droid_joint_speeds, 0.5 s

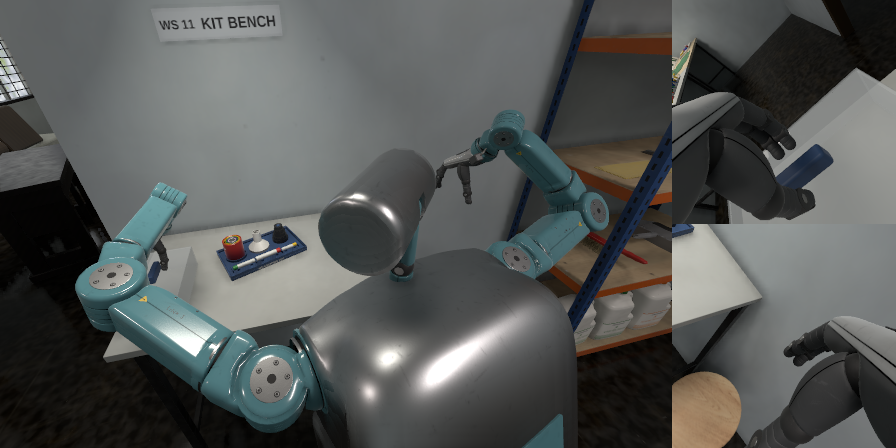R joints 134 89 -61 125 -81 103 -143, 415 -386 223, 0 0 -100, 100 0 0, 96, tips 15 -12 123, 21 106 124, 4 106 125. L joints 129 41 -103 68 66 -101 96, 677 420 105, 0 0 -100, -25 -97 0, 44, tips 15 -17 125, 24 -76 126, 7 -76 126. Torso joints 104. Base. Camera -114 259 616, 75 -38 -53, -48 -88 -4

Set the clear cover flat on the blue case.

[0.00, 0.00, 0.00, 0.00, 0.00, 0.00, 0.00, 0.00, 0.000, 0.000, 0.000, 0.000, 0.000, 0.000, 0.000, 0.000, 0.000, -0.04, 0.01, 0.00, 0.01, -0.01, 0.02, 0.03, 0.54, 0.000, 0.000, 0.000, 0.000, 0.000, 0.000, 0.000, 0.000, 0.000, 0.000, 0.000, 0.000, 0.000]
